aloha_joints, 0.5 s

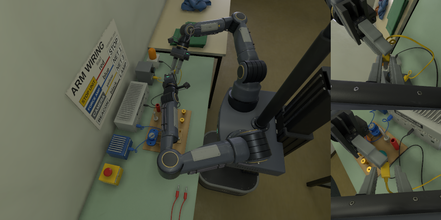R joints 72 62 95 104 135 -64 -20, 461 -199 224, 20 71 -67, 77 -54 -34, 32. L joints 22 76 67 103 -60 10 78, 468 -172 223, 15 -96 -24, -28 20 -94, 13. Torso joints 505. Base. Camera 288 509 982, 19 -49 -85, -97 -22 -8
[0.389, 1.332, 1.171, 1.797, -1.050, 0.168, 1.366, 0.12, 1.251, 1.080, 1.660, 1.820, 2.357, -1.112, -0.355, 0.29, 0.505, 0.000, 0.000, 0.000]

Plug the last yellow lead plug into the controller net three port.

[0.389, 1.332, 1.171, 1.797, -1.050, 0.168, 1.365, 0.00, 1.253, 1.079, 1.661, 1.820, 2.358, -1.114, -0.356, 0.00, 0.505, 0.000, 0.000, 0.000]
